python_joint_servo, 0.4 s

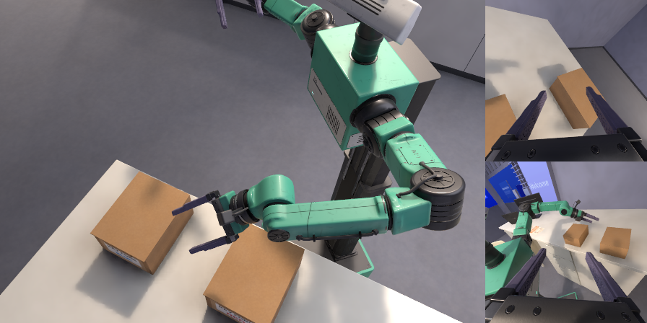R joints 64 71 -18 102 -38 89 -13, 321 -148 401, 9 91 -41, 91 -24 -33, 80. L joints -16 116 13 102 -73 25 48, 574 264 199, 80 -20 -56, 17 -83 54, 80. Torso joints 945. Camera 565 672 1017, -16 -55 -82, -96 29 -1
right.servo_j([1.121, 1.242, -0.306, 1.785, -0.661, 1.549, -0.232])
right.gripper.move(0.080)
left.servo_j([-0.274, 2.018, 0.224, 1.787, -1.273, 0.438, 0.837])
left.gripper.move(0.080)
torso.move(0.945)

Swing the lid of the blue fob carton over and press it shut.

finish()
